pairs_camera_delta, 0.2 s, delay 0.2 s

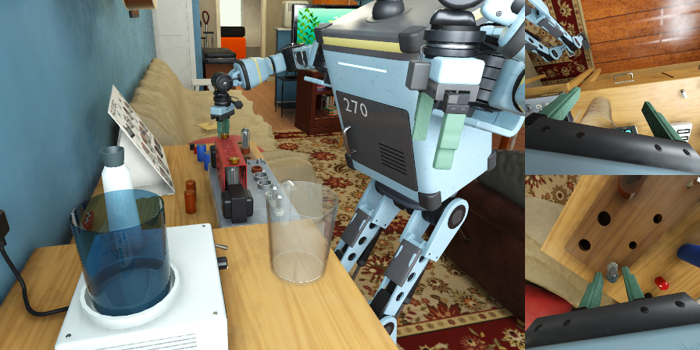R -157 -164 1454, -1 92 40, -41 36 -84, 34. L 238 -43 511, -1 92 40, -15 40 -91, 110. Base. Camera 496, 1 -92 -40

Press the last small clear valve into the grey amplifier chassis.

R: position x=-1 y=+11 z=+6 rotation rx=+0.0 ry=-0.1 rz=+0.2 | L: position x=+0 y=+0 z=+0
